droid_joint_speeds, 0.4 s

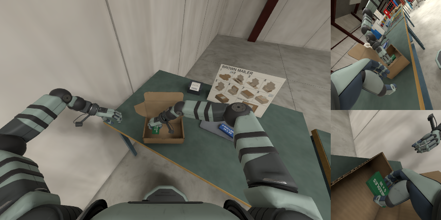R joints 89 13 68 82 31 -6 -110, 504 65 929, 17 -2 -99, 1 100 -2, 39, tips 13 13 105, 18 65 105, 3 65 106, -10 61 102. L joints 86 62 94 77 68 -43 -151, 483 289 1024, 1 -21 -98, -9 97 -21, 30, tips 13 -18 104, 18 -61 105, 4 -60 105, -11 -61 102. Torso joints 827. Base. Head 0 50. Camera 133 5 1556, 64 0 -77, 0 -100 0

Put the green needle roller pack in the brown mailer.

[-0.22, -0.11, -0.15, -0.24, -0.21, 0.01, -0.13, 0.70, 0.000, -0.017, 0.003, 0.000, 0.009, 0.001, 0.000, 0.009, 0.003, 0.000, 0.003, 0.001, 0.00, 0.00, 0.00, -0.01, 0.00, -0.01, -0.01, 0.62, 0.000, 0.000, 0.000, 0.000, 0.000, 0.000, 0.000, 0.000, 0.000, 0.000, 0.000, 0.000, 0.000, 0.000, 0.000, 0.000, 0.00, 0.00]
